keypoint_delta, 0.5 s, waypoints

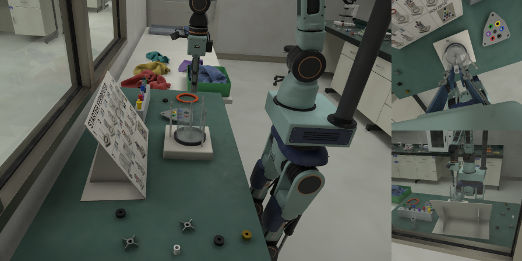R 24 383 985, 0 100 1, 5 -1 100, 15. Base. Camera 642, 4 50 87, 100 -8 0

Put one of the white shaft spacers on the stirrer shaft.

R500506498499499513497500484
